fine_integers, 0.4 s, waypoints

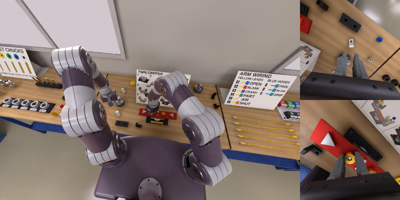R 393 45 90, 0 0 -100, 78 -62 0, 29. L 371 329 182, 0 0 -100, -36 93 0, 19. Base. Head 8 57. Camera 12 12 859, 53 8 -84, 14 -99 0
39258,4454,9036,28267,13645,-21,2890,37080,32924,18223,-5762,30877,-38,1947,0,0,0,1452,9980

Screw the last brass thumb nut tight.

39272,4436,9052,28248,13666,-43,4290,37075,32955,18211,-5762,30876,-26,1947,6,-14,-5,1452,9980
